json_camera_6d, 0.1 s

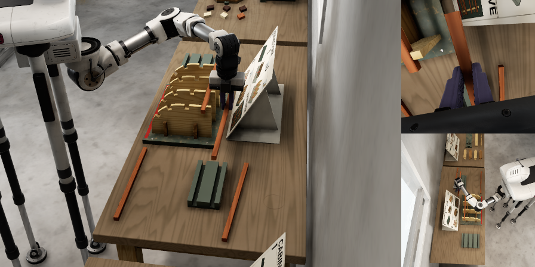R 90 -93 1745, 4 81 59, 98 8 -17, 14. Base. Camera 1125, -3 -81 -58
{"arm": {"position": [0.090, -0.093, 1.745], "rotation": [0.184, -0.582, 0.792, 0.982, 0.078, -0.171], "gripper": 0.014}, "base": [0.000, 0.000, 0.000]}

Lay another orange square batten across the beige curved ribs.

{"arm": {"position": [0.068, -0.131, 1.781], "rotation": [0.183, -0.582, 0.792, 0.983, 0.084, -0.166], "gripper": 0.000}, "base": [0.000, 0.000, 0.000]}
